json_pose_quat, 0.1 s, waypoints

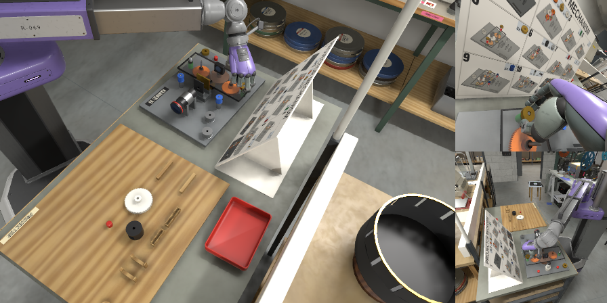R 462 663 65, 0 0 -100, 95 -30 0, 25, tips 15 27 122, 24 67 123, 6 67 122, -9 31 78, -18 32 70. Base. Camera 1034 111 842, -42 37 -83, 59 80 6
{"arm": {"position": [0.462, 0.663, 0.065], "rotation": [0.001, -0.807, -0.591, 0.002], "gripper": 0.025, "thumb": [0.015, 0.027, 0.122], "index": [0.024, 0.067, 0.123], "middle": [0.006, 0.067, 0.122], "ring": [-0.009, 0.031, 0.078], "little": [-0.018, 0.032, 0.070]}, "base": [0.000, 0.000, 0.000]}

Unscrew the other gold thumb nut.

{"arm": {"rotation": [0.002, -0.444, -0.896, 0.002], "gripper": 0.007, "thumb": [0.017, 0.050, 0.113], "index": [0.022, 0.055, 0.120], "middle": [0.005, 0.054, 0.118], "ring": [-0.009, 0.030, 0.072], "little": [-0.016, 0.031, 0.063]}}
